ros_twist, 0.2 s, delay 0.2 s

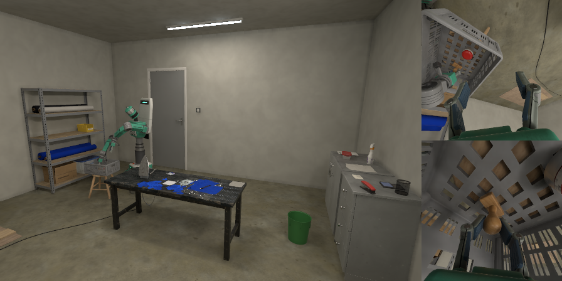R 618 -110 439, 32 -12 -94, 35 94 0, 26. L 505 167 715, 34 -6 -94, 18 98 0, 85. Base. Camera 1427 3548 1512, -62 -76 -19, -77 63 1

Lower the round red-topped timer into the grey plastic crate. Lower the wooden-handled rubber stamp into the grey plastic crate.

right_twist: {linear: {x: 0.003, y: -0.001, z: -0.005}, angular: {x: 0.00, y: 0.00, z: 0.00}}
right_gripper: {position: 0.000}
left_twist: {linear: {x: 0.000, y: 0.000, z: 0.000}, angular: {x: 0.00, y: 0.00, z: 0.00}}
left_gripper: {position: 0.085}
cmd_vel: {linear: {x: 0.000, y: 0.000}, angular: {z: 0.00}}
